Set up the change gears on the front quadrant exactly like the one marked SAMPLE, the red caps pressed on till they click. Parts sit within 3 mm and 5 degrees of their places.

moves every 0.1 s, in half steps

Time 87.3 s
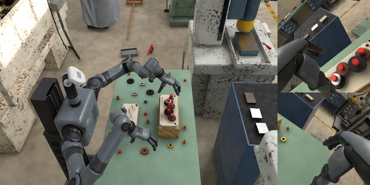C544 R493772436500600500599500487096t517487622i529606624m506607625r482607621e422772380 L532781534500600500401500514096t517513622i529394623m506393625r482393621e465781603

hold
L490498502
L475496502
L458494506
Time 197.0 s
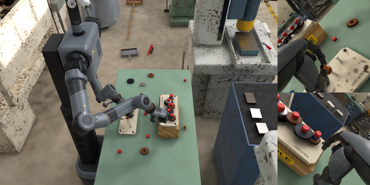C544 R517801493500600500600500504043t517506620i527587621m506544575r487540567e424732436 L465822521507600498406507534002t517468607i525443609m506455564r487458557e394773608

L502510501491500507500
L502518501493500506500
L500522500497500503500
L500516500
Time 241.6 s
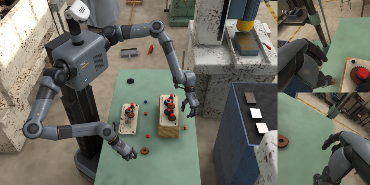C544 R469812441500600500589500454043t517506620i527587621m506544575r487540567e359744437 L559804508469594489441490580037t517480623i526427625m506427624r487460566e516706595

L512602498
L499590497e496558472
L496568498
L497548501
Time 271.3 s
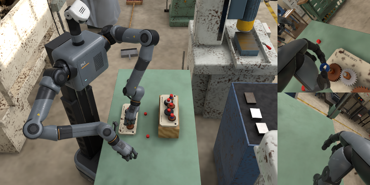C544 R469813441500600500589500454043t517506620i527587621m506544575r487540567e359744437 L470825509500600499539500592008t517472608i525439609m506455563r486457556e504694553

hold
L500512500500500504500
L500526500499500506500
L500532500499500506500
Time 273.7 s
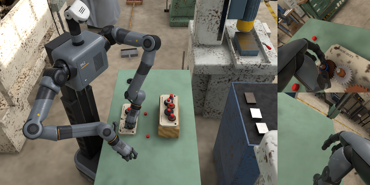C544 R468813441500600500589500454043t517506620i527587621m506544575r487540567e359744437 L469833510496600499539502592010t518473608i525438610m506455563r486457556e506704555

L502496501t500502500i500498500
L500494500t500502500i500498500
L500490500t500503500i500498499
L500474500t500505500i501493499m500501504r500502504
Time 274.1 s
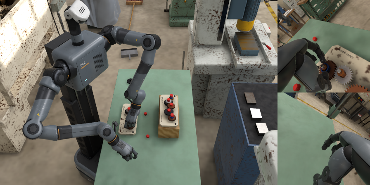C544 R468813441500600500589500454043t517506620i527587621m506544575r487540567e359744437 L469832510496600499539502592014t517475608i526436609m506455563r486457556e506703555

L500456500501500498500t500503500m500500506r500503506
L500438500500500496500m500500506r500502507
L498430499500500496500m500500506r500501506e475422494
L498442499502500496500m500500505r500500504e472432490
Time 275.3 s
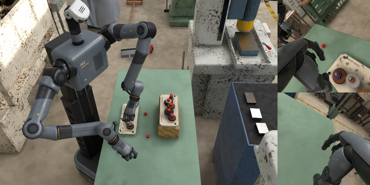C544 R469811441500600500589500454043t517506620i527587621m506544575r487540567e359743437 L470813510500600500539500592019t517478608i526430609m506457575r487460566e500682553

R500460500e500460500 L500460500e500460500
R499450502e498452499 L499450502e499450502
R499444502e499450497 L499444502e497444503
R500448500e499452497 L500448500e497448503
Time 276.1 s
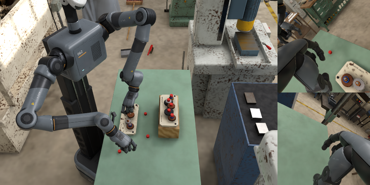C544 R469791441500600500589500454043t517506620i527587621m506544575r487540567e359724437 L469794510500600500539500592019t517478608i526430609m506457575r487460566e499663553

R500480500e501474503 L500480500e502480496
Re501490503 Le503494499
R500500500
hold
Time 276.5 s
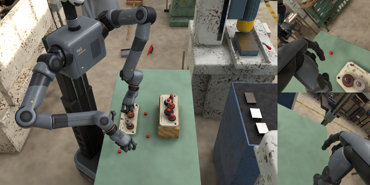C544 R468790441500600500589500454043t517506620i527587621m506544575r487540567e359721437 L469792510500600500539500592019t517478608i526430609m506457575r487460566e500661553

hold
hold
B500500504
B500500518
B500500537
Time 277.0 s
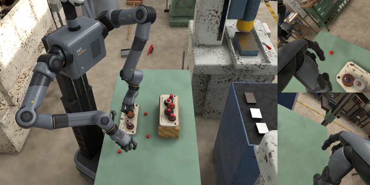C544 R470790442500600500589500455043t517506620i527587621m506544575r487540567e361721437 L470792511500600500538500593019t517478608i526430609m506457575r487460566e500660555

R503498503 L503500503 B500500554
R507498505 B500500561
B500500561
B500500554
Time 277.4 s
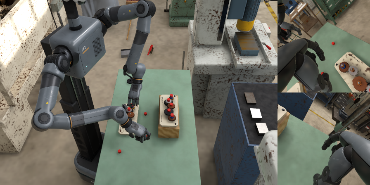C544 R490790457500600500596500471043t517506620i527587621m506544575r487540567e382721433 L478792525500600500521500598019t517478608i526430609m506457575r487460566e499660573

B500500540
R494500498 B500500521
R495500496
R496500494
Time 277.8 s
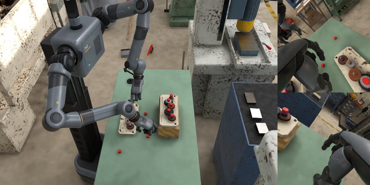C544 R497790465500600500598500479043t517506620i527587621m506544575r487540567e393721432 L480792532500600500513500599019t517478608i526430609m506457575r487460566e498661581

L499500497
hold
hold
hold
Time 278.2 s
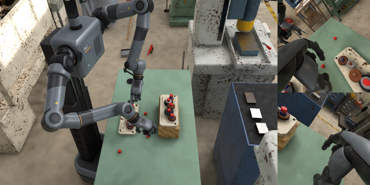C544 R496790464500600500598500478043t517506620i527587621m506544575r487540567e392721432 L480792531500600500514500599019t517478608i526430609m506457575r487460566e498661581

hold
hold
hold
L498500499499500502500
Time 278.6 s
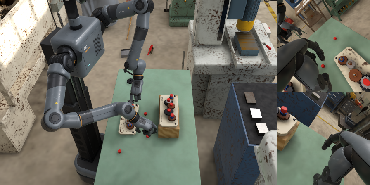C544 R496790464500600500598500478043t517506620i527587621m506544575r487540567e392721432 L480792531500600500514500599019t517478608i526430609m506457575r487460566e498661581

L493500495498498506500
L488498488496498509500
L483498484495498513500e511516515
L481496479490496518500e514522523
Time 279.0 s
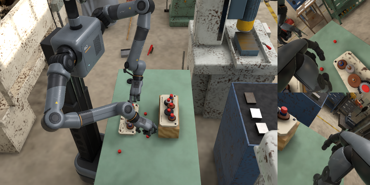C544 R496790464500600500598500478043t517506620i527587621m506544575r487540567e392721432 L477792528494600497512504599019t517478608i526430609m506457575r487460566e499663583

L477494473489494521500e517530531
L475492472489492526500e520536541
L478488471488490528500e521542552
L482486471488490529500e520548556
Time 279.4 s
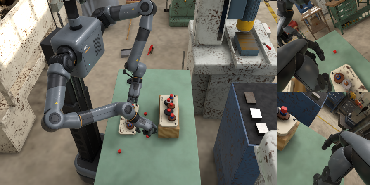C544 R496790464500600500598500478043t517506620i527587621m506544575r487540567e392721432 L471790522477597488505513599019t517478608i526430609m506457575r487460566e503670591

L489482474487488531500e516552559
L497482477487486531500e513556571
L506482481489484530500e509562582
L517484490490482528500e502564583
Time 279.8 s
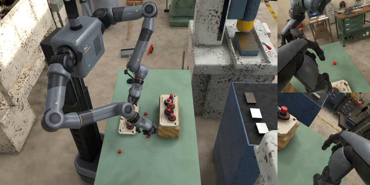C544 R496790464500600500598500478043t517506620i527587621m506544575r487540567e392721432 L470786516457588477492521597019t517478608i526430609m506457575r487460566e506682605

L530486500494480525500
Re498500499 L540494513496476524500e485560591
L550500526501474522500e474556593
Re500500500 L559508540506472518500e467552593
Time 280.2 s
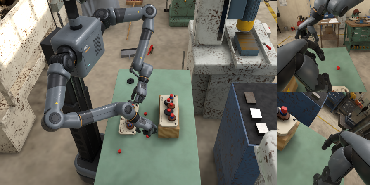C544 R496790464500600500598500478043t517506620i527587621m506544575r487540567e392721432 L478784518447578468472520594019t517478608i526430609m506457575r487460566e503694624

L565516556509468515500e458542593
L569524573512466512500e451536590
L572530587518464510500e440536594
L572536602522462505500e440516585
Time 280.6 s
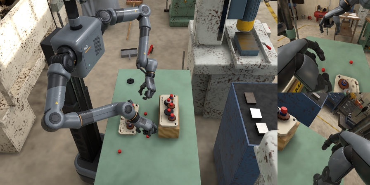C544 R497790464500600500598500478043t517506620i527587621m506544575r487540567e392721432 L493789533449577462448507585019t517478608i526430609m506457575r487460566e492702644

L567540618525460502500e440502575
L565540634528456501500e433494576
L557538642531456498500e433488567
L548532642530458495500e434482559
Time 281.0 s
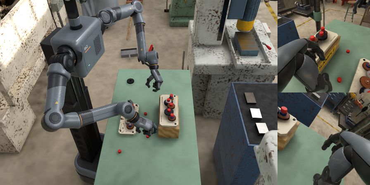C544 R496790464500600500598500478043t517506620i527587621m506544575r487540567e392721432 L507797560460585465425491565019t517478608i526430609m506457575r487460566e479701658

L541524643530460491500e438474550
L534518640531464489500e443466541
L525510635529468488500e454462531
L520504628525470487500e457458525
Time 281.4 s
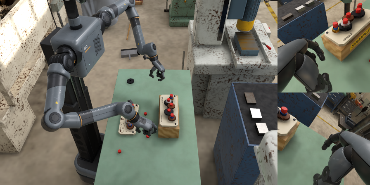C544 R496790464500600500598500478043t517506620i527587621m506544575r487540567e392721432 L515802592475594476409485539019t517478608i526430609m506457575r487460566e467694668

L515498617523474486500
L509494606521478485500
L506488594520484484500
L502486581519488486500
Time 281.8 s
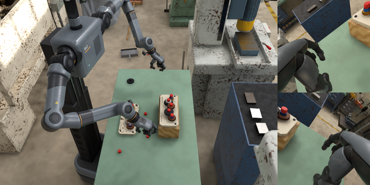C544 R496790464500600500598500478043t517506620i527587621m506544575r487540567e392721432 L518800616489599489403491521019t517478608i526430609m506457575r487460566e459685671

L502486566515490489500
L501486555511492489500
L501486544508494491500
L499490534508498492500
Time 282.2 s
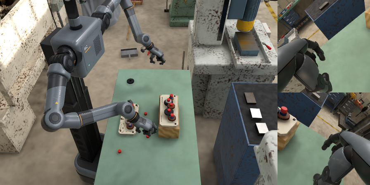C544 R496790464500600500598500478043t517506620i527587621m506544575r487540567e392721432 L518797628497600497401498514019t517478608i526430609m506457575r487460566e456678671

L499492523506498496500
L498494514503498497500
L498498506
hold
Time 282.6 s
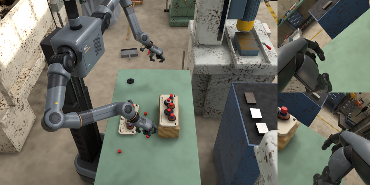C544 R496790464500600500598500478043t517506620i527587621m506544575r487540567e392721432 L518796632500600500401500513019t517478608i526430609m506457575r487460566e456676671

hold
L500500500
hold
L489502500t500505500i501494500
L470508498t500511504i501489505
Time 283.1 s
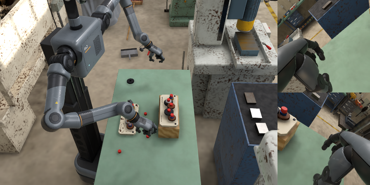C544 R496790464500600500598500478043t517506620i527587621m506544575r487540567e392721432 L516796632500600500401500513022t517480608i526427609m506457575r487460566e456676671

L442518497t499515511i501485512
L416526497t500511510i501489511
L398532494
L392532493t500502502
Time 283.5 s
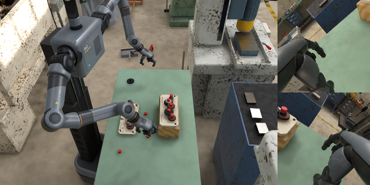C544 R496790464500600500598500478043t517506620i527587621m506544575r487540567e392721432 L498802631500600500401500513042t517493619i527413621m506457575r487460566e454676671

L390532493t500501501
L391534495t500501501
L396540495
L401550493
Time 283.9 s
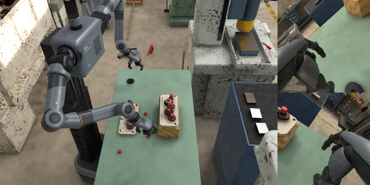C544 R496790464500600500598500478043t517506620i527587621m506544575r487540567e392721432 L475810630500600500401500513043t517494620i527413621m506457575r487460566e452683673

L419560496
L444568498
L470562498
L487546499
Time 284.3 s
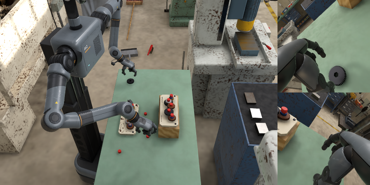C544 R496790464500600500598500478043t517506620i527587621m506544575r487540567e392721432 L465823629500600500401500513043t517494620i527413621m506457575r487460566e447698676

L496526498
L501510498
hold
hold
hold
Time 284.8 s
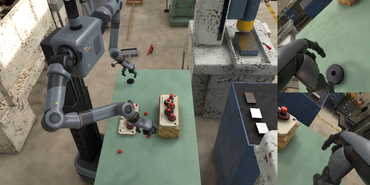C544 R496790464500600500598500478043t517506620i527587621m506544575r487540567e392721432 L464826629500600500401500513043t517494620i527413621m506457575r487460566e446701675

L500506500500494500500
L501512503500486500500
L501518503500476500500
L501522503500468500500e493534495
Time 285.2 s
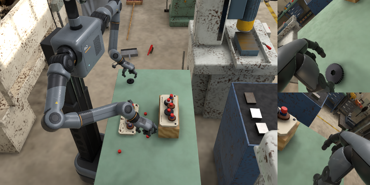C544 R496790464500600500598500478043t517506620i527587621m506544575r487540567e392721432 L465828629500600500400500503043t517494620i527413621m506457575r487460566e445705675

L500526500500464500500
L500528500500464500500
L499532502502470501500
L501536503503480499500
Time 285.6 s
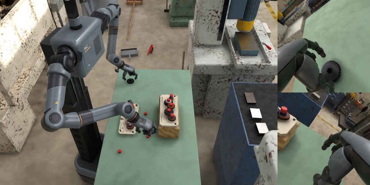C544 R496790464500600500598500478043t517506620i527587621m506544575r487540567e392721432 L465834630500600500402500478043t517494620i527413621m506457575r487460566e442713674

L500536500501490498500
L500532500
L500520500
hold
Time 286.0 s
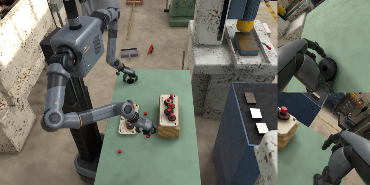C544 R496790464500600500598500478043t517506620i527587621m506544575r487540567e392721432 L465839629500600500403500474043t516494619i527413621m506457575r487460566e441718672

hold
hold
L501514503t502499498i500503497
Lt501495493i499506493
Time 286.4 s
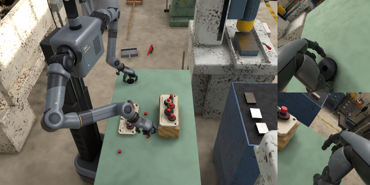C544 R496790464500600500598500478043t517506620i527587621m506544575r487540567e392721432 L465839629500600500403500474043t516494619i527413620m506457575r487460566e441718673

hold
Lt501494493i500505493
L503502499t500495499i500503500
Lt501487501i499513500m500500497r500500498
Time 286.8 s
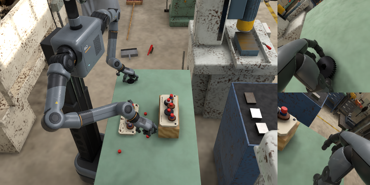C544 R496790464500600500598500478043t517506620i527587621m506544575r487540567e392721432 L465841630500600500403500474036t517489612i527418613m506457575r487460566e440719672

L500498500500500500500t501479500i498522497r500500497
Lt502475497i498524494m500500497
L500500500t502476495i498524492m500500497r500500497
L499494502m500500497r500500497
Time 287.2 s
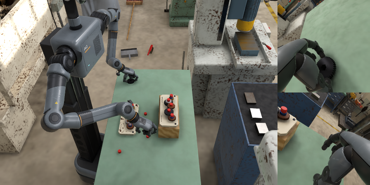C544 R496790464500600500598500478043t517506620i527587621m506544575r487540567e392721432 L465840629500600500404500474032t515487614i527420615m506456571r487460563e441719672

L499482502t504477495m500500497
L497468501500502500500i498521493m500500497r500500497
L503438488500504500500e517452511
L504420471501506503500t506475494m500500497r500499497e523442512
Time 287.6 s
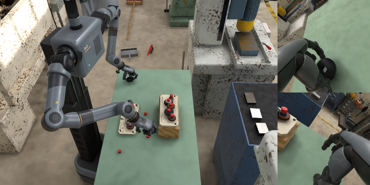C544 R496790464500600500598500478043t517506620i527587621m506544575r487540567e392721432 L465832629499600500403500475031t514487614i527424613m506456568r487459560e442713674

L503428441500508504500
L504446415500510504500m500500497r500499498
L506466398498510504500
L504482393498510504500
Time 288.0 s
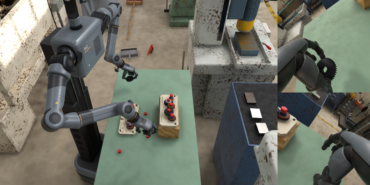C544 R496790464500600500598500478043t517506620i527587621m506544575r487540567e392721432 L466820612496600500402496482031t515487614i527423613m506456565r487458557e444712674

L505490391500510504500m500499499r500499499e508576471
L506490389500508504500e514580462
L506490389498508504500
L506490389498510506500
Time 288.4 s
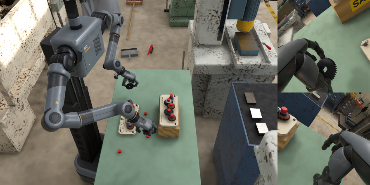C544 R496790464500600500598500478043t517506620i527587621m506544575r487540567e392721432 L467818589493600500401493488032t515487614i527423613m506455564r486457556e446729666

L507490392498510504500
L507488392500510504500e521574431
L506488394500508504500e526568424
L505488391498508504500e524562419
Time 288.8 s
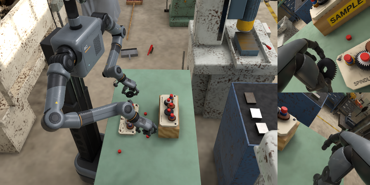C544 R496790464500600500598500478043t517506620i527587621m506544575r487540567e392721432 L468816565490599501401490495032t515487614i527423613m506455564r486457556e450745651

L505488391498510504500e520556413
L506488389499510506500e519550408
L505492391499508506500e520542406
L505496396498508504500e519532408
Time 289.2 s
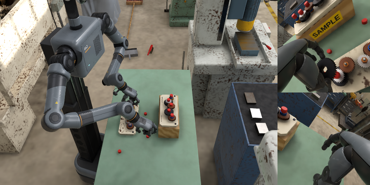C544 R496790464500600500598500478043t517506620i527587621m506544575r487540567e392721432 L469814542486599501401486502032t515487614i527423613m506455564r486457556e454756632

L504508413498508504500e514520421
L505522432498508504500t506475493i498518495
L504528460
L503526484
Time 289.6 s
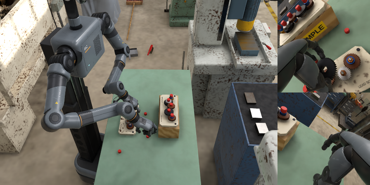C544 R496790464500600500598500478043t517506620i527587621m506544575r487540567e392721432 L470818526484599502402484507032t516487614i527423614m506455564r486457556e456759618

L500516500
hold
hold
L500498500500502500500
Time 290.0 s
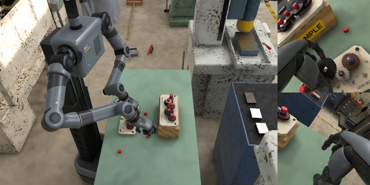C544 R496790464500600500598500478043t517506620i527587621m506544575r487540567e392721432 L470820526484599501402484507032t516487614i527423614m506455564r486457556e456760617

hold
hold
L487508490495494502500
L476516479492488503500
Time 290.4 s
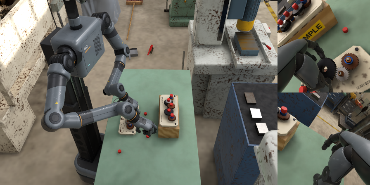C544 R497790464500600500598500478043t517506620i527587621m506544575r487540567e392721432 L469821525483599500402483506032t516487614i527423614m506455564r486457556e455760617

L473524478492488503500
L477530482495492502500
L487532490497496501500
L497526497e501502494
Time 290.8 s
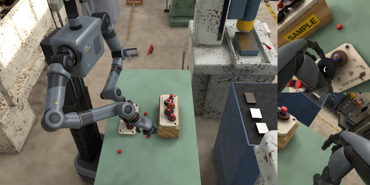C544 R496790464500600500598500478043t517506620i527587621m506544575r487540567e392721432 L465828521482598495402482501032t516487614i527423614m506455564r486457556e451762613

L502514501e505500498
Le503500499
hold
hold
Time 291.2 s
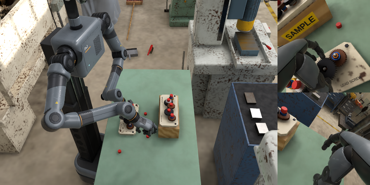C544 R497790464500600500598500478043t517506620i527587621m506544575r487540567e392721432 L465830521482598495402482501032t516487614i527423614m506455564r486457556e452762613

hold
hold
L500506500
L500514500
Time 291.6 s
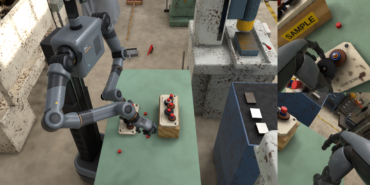C544 R496790464500600500598500478043t517506620i527587621m506544575r487540567e392721432 L465830521482598495402482501032t516487614i527423614m506455564r486457556e451762613

hold
hold
hold
L499500502
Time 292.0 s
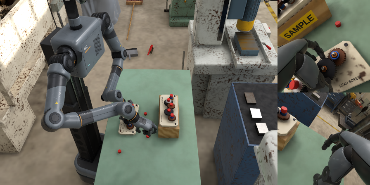C544 R496790464500600500598500478043t517506620i527587621m506544575r487540567e392721432 L465831521482598495402482501032t516487614i527423614m506455564r486457556e451762613

R497500501 Lt504481495i498514496
R484508502 Lt501493499i499505499
R467516501 L500498500t500500501i500500501
R443528502 Lt500502502i500499502
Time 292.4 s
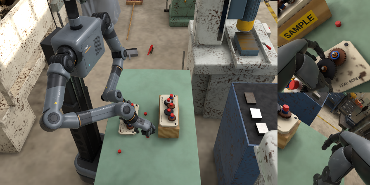C544 R493792464500600500598500478043t517506620i527587621m506544575r487540567e389721432 L465831521482598495402482501032t516488615i527422614m506455564r486457556e451762613

R424538505 L498496499t500502503i500499504
R413546506500502500500 L498494499t500503504i500498505
R408548507 L497492501t500502504i500498506
R408548507 L499480502i500498504
